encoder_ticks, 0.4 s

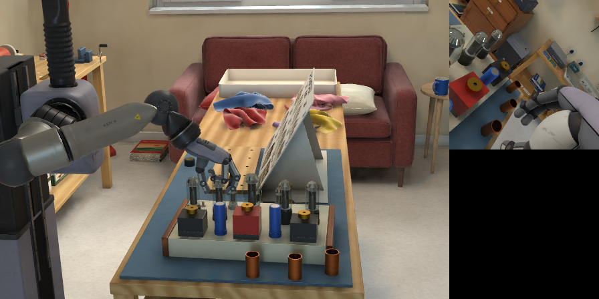R joints 154 86 44 117 -98 -69 32, 468 -305 191, 4 2 -100, 100 0 4, 30, tips 12 18 104, 20 61 105, 5 61 105, -8 34 55. Torso joints 730. Base. Camera 668 -1630 718, -13 94 -31, 99 13 -3
3800,3024,2544,3377,935,1257,2413,30,12,18,104,20,61,105,5,61,105,-8,34,55,730,0,0,2048

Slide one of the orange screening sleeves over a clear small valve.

3799,3018,2544,3381,934,1257,2421,30,12,18,104,20,61,105,5,61,105,-8,34,55,730,0,-58,2048
